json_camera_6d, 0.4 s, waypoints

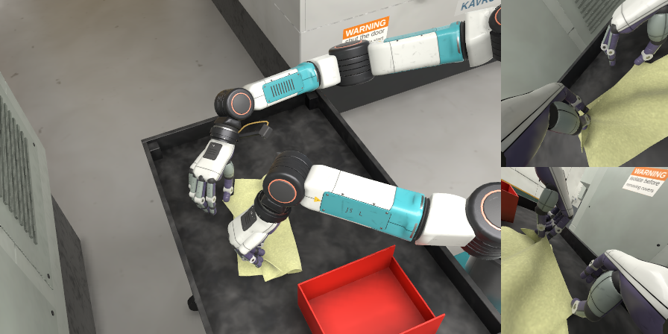R -71 79 1056, 6 88 47, -55 42 -72, 40, tips 15 20 122, 21 75 123, 4 75 123, -13 75 119, -28 76 107. L 16 159 946, 29 62 73, 94 -31 -11, 0, tips 16 -52 120, 22 -66 123, 4 -45 122, -13 -51 119, -28 -53 107. Camera 1698, -8 -66 -74
{"right": {"position": [-0.071, 0.079, 1.056], "rotation": [0.833, 0.218, -0.509, -0.551, 0.420, -0.721], "gripper": 0.040, "thumb": [0.015, 0.020, 0.122], "index": [0.021, 0.075, 0.123], "middle": [0.004, 0.075, 0.123], "ring": [-0.013, 0.075, 0.119], "little": [-0.028, 0.076, 0.107]}, "left": {"position": [0.016, 0.159, 0.946], "rotation": [-0.161, -0.725, 0.670, 0.945, -0.309, -0.108], "gripper": 0.000, "thumb": [0.016, -0.052, 0.120], "index": [0.022, -0.066, 0.123], "middle": [0.004, -0.045, 0.122], "ring": [-0.013, -0.051, 0.119], "little": [-0.028, -0.053, 0.107]}}

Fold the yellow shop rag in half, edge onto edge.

{"right": {"position": [-0.067, 0.070, 1.049], "rotation": [0.902, 0.185, -0.389, -0.429, 0.476, -0.768], "gripper": 0.033, "thumb": [0.016, 0.027, 0.121], "index": [0.021, 0.073, 0.123], "middle": [0.004, 0.073, 0.123], "ring": [-0.013, 0.071, 0.119], "little": [-0.028, 0.073, 0.108]}, "left": {"position": [0.015, 0.159, 0.946], "rotation": [-0.161, -0.725, 0.670, 0.945, -0.310, -0.107], "gripper": 0.000, "thumb": [0.018, -0.069, 0.111], "index": [0.021, -0.053, 0.120], "middle": [0.005, -0.042, 0.120], "ring": [-0.013, -0.051, 0.119], "little": [-0.028, -0.052, 0.107]}}
